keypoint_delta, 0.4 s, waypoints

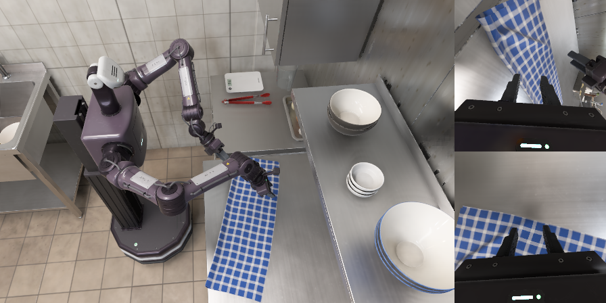R 172 1218 674, 48 87 8, 14 1 -99, 44. L -17 1215 830, 65 64 -41, 41 -75 -52, 36. Camera 2172, -1 81 59, 100 2 0

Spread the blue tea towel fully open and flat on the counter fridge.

R502508470497507485480507484 L489523424500484485541475521
